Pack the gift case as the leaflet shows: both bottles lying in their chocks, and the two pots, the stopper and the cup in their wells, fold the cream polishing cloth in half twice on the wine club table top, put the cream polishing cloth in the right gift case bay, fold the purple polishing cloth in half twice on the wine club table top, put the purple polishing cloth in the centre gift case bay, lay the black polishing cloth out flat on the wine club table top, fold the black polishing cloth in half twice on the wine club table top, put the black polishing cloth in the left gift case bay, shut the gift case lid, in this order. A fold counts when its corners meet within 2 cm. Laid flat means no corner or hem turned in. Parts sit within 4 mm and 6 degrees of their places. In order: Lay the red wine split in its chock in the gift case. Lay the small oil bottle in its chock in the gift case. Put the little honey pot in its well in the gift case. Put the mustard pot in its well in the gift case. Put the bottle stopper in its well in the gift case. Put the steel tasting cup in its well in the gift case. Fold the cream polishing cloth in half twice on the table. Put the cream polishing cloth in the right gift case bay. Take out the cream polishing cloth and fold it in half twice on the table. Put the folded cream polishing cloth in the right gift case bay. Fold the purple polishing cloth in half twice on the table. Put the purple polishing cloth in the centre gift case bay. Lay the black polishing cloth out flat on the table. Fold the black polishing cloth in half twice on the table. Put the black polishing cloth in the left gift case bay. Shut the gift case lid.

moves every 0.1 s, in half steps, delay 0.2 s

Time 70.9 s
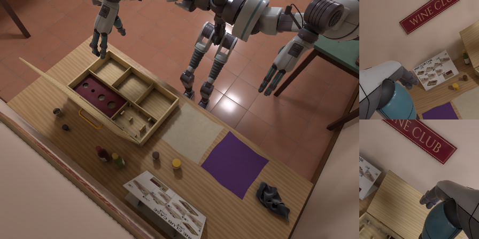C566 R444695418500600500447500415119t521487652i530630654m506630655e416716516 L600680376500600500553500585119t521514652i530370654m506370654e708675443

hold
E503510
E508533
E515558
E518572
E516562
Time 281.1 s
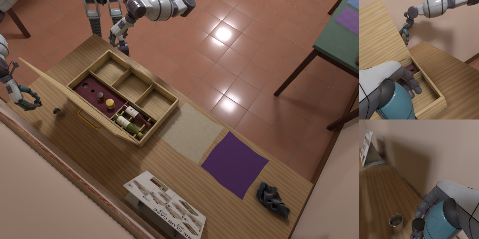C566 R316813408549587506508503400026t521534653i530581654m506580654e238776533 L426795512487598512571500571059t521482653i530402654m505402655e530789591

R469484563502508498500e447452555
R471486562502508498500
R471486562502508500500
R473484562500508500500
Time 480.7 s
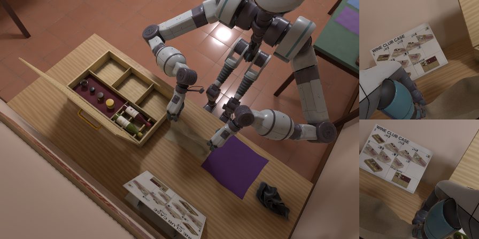C566 R516799383504598482439488421000t521545654i530563655m505559654e481786513 L565799347482598499558511581000t520454654i529437655m506443653e704773357

R508454507495500504500 L504454509495500504500
R508456507496500505500e491480492 L507454510497498502500e502480493
R507456510e490478490 L509454508497498502500e504478492
R508456511497502502500e491482492 L510456510497500502500e505480494
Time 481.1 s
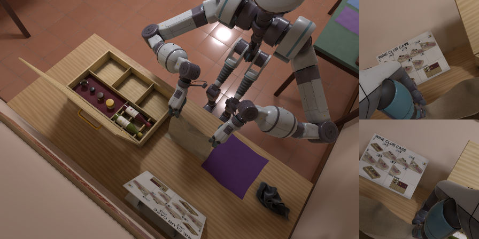C566 R518790385502598479439484422000t521545654i530563655m505559654e480783511 L566790348479598496558516580000t520454654i529437655m506443653e705770356

R509456513497500502500 L510458510497500502500
R509456513497500502500 L508456511495500504500
R511458515497500502500 L509458513
R512458513497502502500 L509460516497500502500
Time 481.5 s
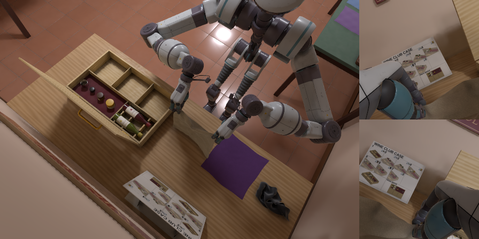C566 R519781387499597476439481423000t521545654i530563655m505559654e478779510 L568780350477597493557519580000t520454654i529437655m506443653e705766355

R511458515497502502500 L509456513497498502500
R511460515497500502500 L511458515497498502500
R508468514 L508466511
R507476510498500501500 L506476508498500501500
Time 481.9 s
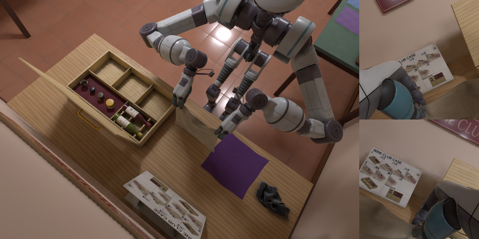C566 R522772390497596474439478424000t521545654i530563655m505559654e477777508 L570772353475596491556522580000t520454654i529437655m506443653e706764354

L504488505
L501496502
R499500498
hold
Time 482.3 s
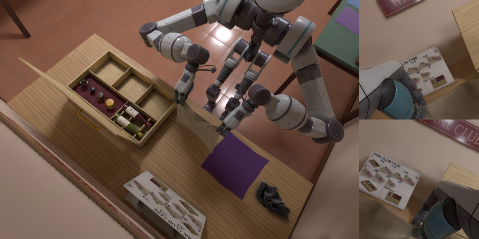C566 R523768392497596472439476425000t521545654i530563655m505559654e476775507 L571768354474596489555524580000t520454654i529437655m506443653e706762354

hold
hold
hold
hold
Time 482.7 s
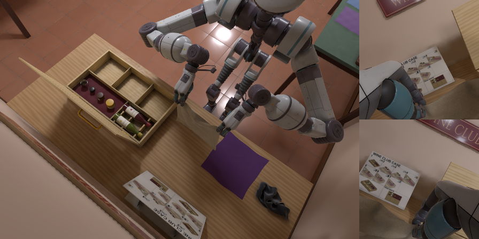C566 R523768391497596473439476425000t521545654i530563655m505559654e476775507 L571768354474596490555524580000t520454654i529437655m506443653e705762354

hold
hold
hold
hold
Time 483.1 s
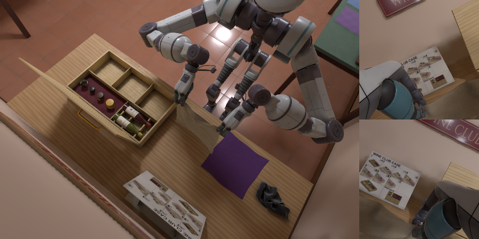C566 R523768391497596473439476425000t521545654i530563655m505559654e476775507 L571768354474596490555524580000t520454654i529437655m506443653e705762354

hold
hold
hold
hold
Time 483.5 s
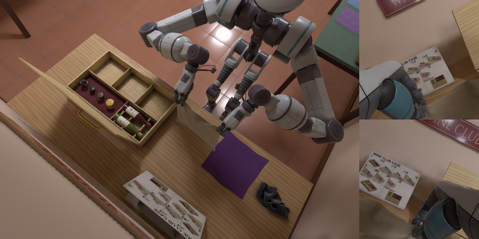C566 R523768391497596473439476425000t521545654i530563655m505559654e476775507 L571768354474596490555524580000t520454654i529437655m506443653e705762354

hold
hold
hold
hold
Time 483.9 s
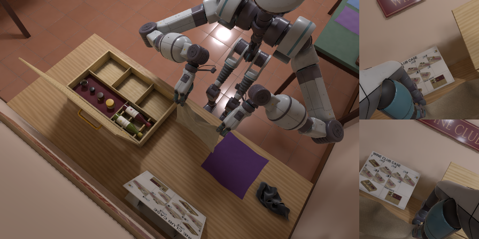C566 R523768391497596473439476425000t521545654i530563655m505559654e476775507 L571768354474596490555524580000t520454654i529437655m506443653e705762354

hold
hold
hold
hold
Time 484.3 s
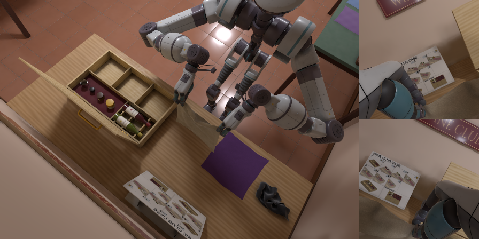C566 R523768391497596473439476425000t521545654i530563655m505559654e476775507 L571768354474596490555524580000t520454654i529437655m506443653e705762354

hold
R501508504500500503500e498496507 L501508504498500501500e506496501
R500516507 L502516509
R501524512500500503500 L502526513
R501530514501500504500 L503532518500500503500
R500532517 L503534518
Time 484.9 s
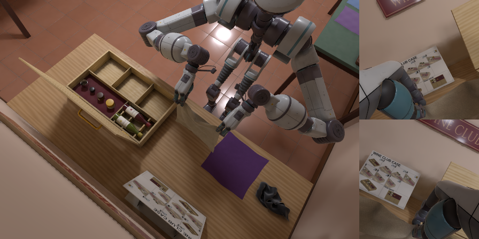C566 R523769392495596472439475425000t521545654i530563655m505559654e476775508 L571769355474596489555524580000t520454654i529437655m506443653e706762354

R500532517501500504500 L503534518500500503500
R500534517 L500534517500500503500
R499534516501500504500 L500536517500500503500
R497534510 L499534513
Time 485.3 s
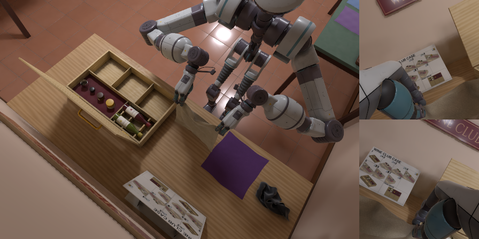C566 R523776395493596473440474424000t521545654i530563655m505559654e476777513 L572776358472595489555526580000t520454654i529437655m506443653e708765356

R494530502 L498532507498500501500
R490528493503500500500e500502510 L490528497500500500500
R485526483504500499500 L485526486503500498500
R482524479503500498500 L483522477
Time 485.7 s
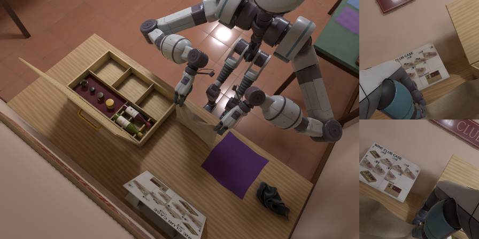C566 R522782397491596473440473424000t521545654i530563655m505559654e477780518 L571783361471595488554527580000t520454654i529437655m506443653e710770358

R482526476505500496500 L482524476503502498500e493502498
R482522476 L482522476506502498500
R482520476503500498500 L481522477
R481522477504500495500 L481524474503500498500
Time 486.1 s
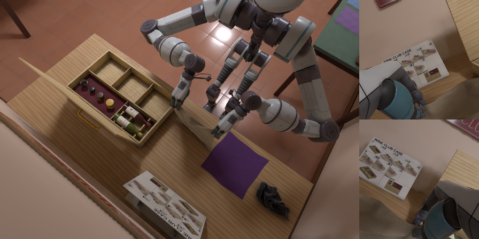C566 R519788394492597476440476424000t521545654i530563655m505559654e478781518 L568788358472596490555524580000t520454654i529437655m506443653e708771358

R481522477504498495500 L481524474505500496500
R479524475503498498500 L481522474505500496500
R481522474503500498500 L481522474503502498500
R484522475503500498500e501500487 L481524474503502498500
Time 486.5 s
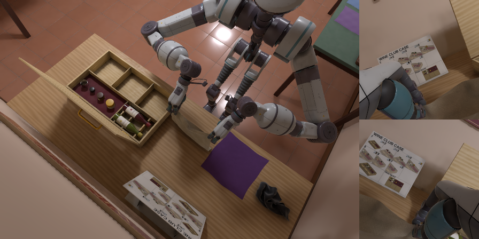C566 R515792389495598479440480423000t521545654i530563655m505559654e478782516 L564793352474596494556520580000t520454654i529437655m506443653e705773357

R484520475503500498500 L484522475503500498500
R484520475503500498500 L484520475503500498500e486500498
R482522476505500496500 L483520473503500498500e486498498
R481522474 L481520474503502498500e485502496
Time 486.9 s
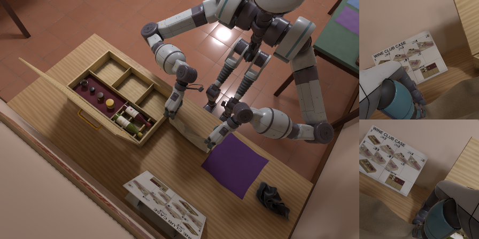C566 R511797384497598482440484422000t521545654i530563655m505559654e479782513 L561797347477597497557516580000t520454654i529437655m506443653e701774357

R481526474503500498500 L483526477505502496500e483508497
R481524474502498496500 L483522477505500496500e483506497
R479520475502500496500 L482518476503500498500
R481522477503500498500 L481522477503502498500
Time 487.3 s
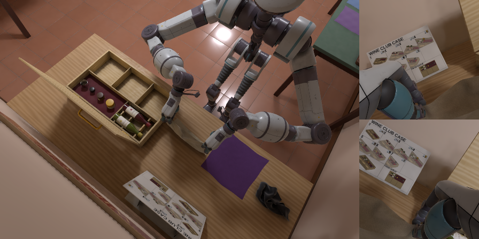C566 R508802379499599485439487421000t521545654i530563655m505559654e480783510 L557802343479598500558513580000t520454654i529437655m506443653e698775356

R482524479505500496500 L482524476503502498500
R481522477 L482522476503500498500
R483524477503500498500 L482522476503500498500
R483524477503500498500 L481524477503500498500
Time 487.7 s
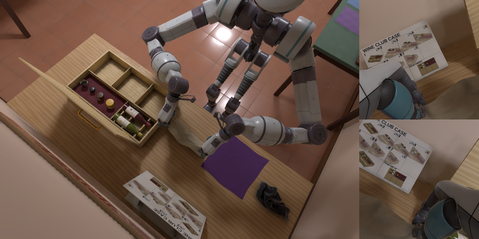C566 R504806374501599488439491421000t521545654i530563655m505559654e481784507 L553807338481598503559509580000t520454654i529437655m506443653e694776356

R482522479503500498500 L482524476503500498500
R482522479 L481526477
R481522477502498499500 L481524477502500499500
R481522477503498498500 L482526479503502498500
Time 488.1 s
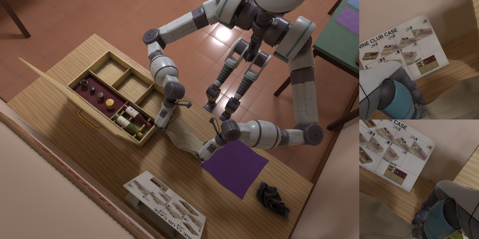C566 R500811369503600491439495421000t521545654i530563655m505559654e482785504 L550812333483598506559505580000t520454654i529437655m506443653e689778356

R481522477503500498500 L482524476503502498500e480500497
R484524475503500498500 L482526476503500498500e480500497
R485522476503500498500 L484524475503500498500
R486516481 L489518481
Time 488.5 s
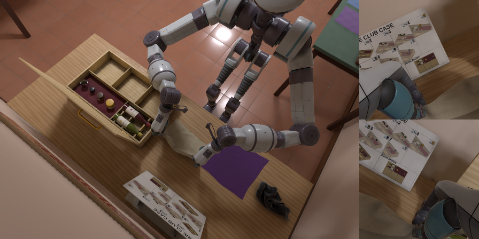C566 R497816365505600493440498420000t521545654i530563655m505559654e483786500 L546817328485599508560503580000t520454654i529437655m506443653e685779356

R491512487 L493512488
R496506495500500500500 L496506495500500500500
hold
R500500500
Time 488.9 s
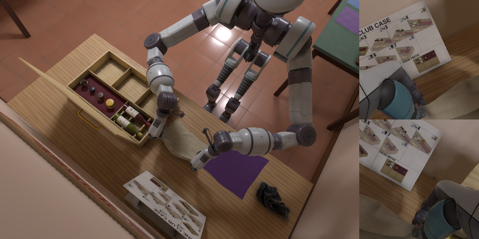C566 R494820360506600495440500420000t521545654i530563655m505559654e484786497 L543821324486599510560500580000t520454654i529437655m506443653e682779355

hold
hold
hold
hold
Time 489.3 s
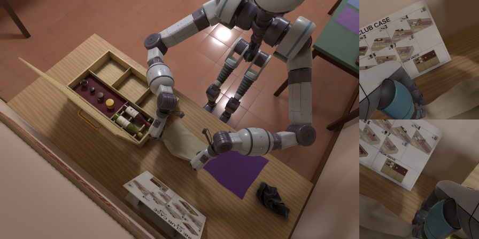C566 R494820360506600495440500420000t521545654i530563655m505559654e485786497 L543821324486599510560500580000t520454654i529437655m506443653e681779355

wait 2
R504500502505500496500e496492498 L503500500503500498500
R506502505507500492500 L505500504508502494500
R509502508512498489500 L508500504512502489500
R510504510516498488500 L508500504515502487500
R512502509516498488500 L508500504515504487500
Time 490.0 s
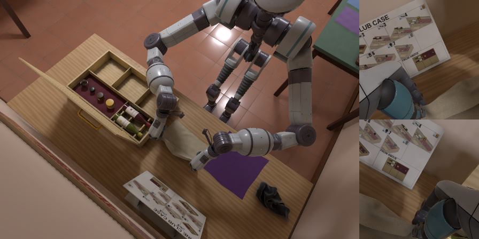C566 R495820361510600498440504420000t521545654i530563655m505559654e484785496 L544821325489598513561496579000t520454654i529437655m506443653e681779355

R510504510516498488500 L508502504515504487500
R510506510518498487500 L509502506515504487500
R512504509518498487500 L509500506517502485500
R512506509516498488500 L509502506517502485500
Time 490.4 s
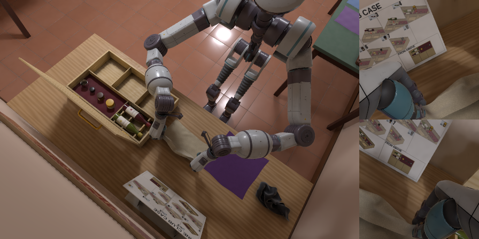C566 R497821364518598510442519420000t521545654i530563655m505559654e484784493 L546821326499597524561482577000t520454654i529437655m506443653e677777354

R511504512516498488500 L509502506517502485500
R511506512518498487500 L509502506515504487500
R514506512518498487500 L512504509515504487500
R518510514516498488500 L514508509516504488500
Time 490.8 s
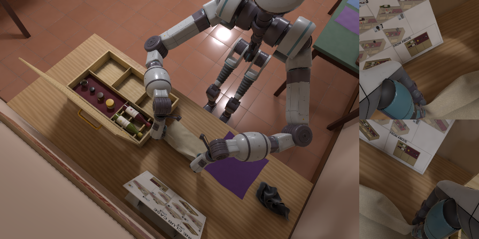C566 R500822367527594521446533423000t521545654i530563655m505559654e485783489 L549822328509593535560467573000t520454654i529437655m506443653e673775353

R517510517516498488500 L517510513516502488500e488492497
R517512517518498487500 L517510513518502487500
R517510517518498487500 L516510515518504487500
R520512517516498488500 L516512515516504488500
